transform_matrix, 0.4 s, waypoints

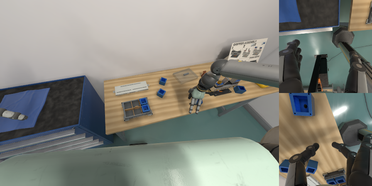R 445 -412 110, -1 0 -100, -98 20 1, 33, tips 0 -26 145, 23 99 132, 0 25 146, -23 102 130. L 266 472 407, 0 0 -100, 0 -100 0, 126, tips 0 76 145, 23 -74 147, 0 -74 147, -23 -74 147. Base. Camera 124 -5 720, 56 -4 -83, -7 -100 0
right matrix: -0.201 -0.980 -0.006 0.445 -0.980 0.201 0.005 -0.412 -0.004 0.006 -1.000 0.110; gripper: 0.033; thumb: 0.000 -0.026 0.145; index: 0.023 0.099 0.132; middle: 0.000 0.025 0.146; ring: -0.023 0.102 0.130
left matrix: 1.000 0.000 -0.001 0.266 0.000 -1.000 -0.002 0.472 -0.001 0.002 -1.000 0.407; gripper: 0.126; thumb: 0.000 0.076 0.145; index: 0.023 -0.074 0.147; middle: 0.000 -0.074 0.147; ring: -0.023 -0.074 0.147
base: 0.000 0.000 0.000

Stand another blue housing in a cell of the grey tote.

right matrix: -0.310 -0.951 0.004 0.460 -0.951 0.310 0.003 -0.519 -0.004 -0.003 -1.000 0.088; index: 0.023 0.103 0.129; ring: -0.023 0.102 0.129
left matrix: 1.000 0.000 -0.003 0.266 0.000 -1.000 -0.002 0.472 -0.003 0.002 -1.000 0.407
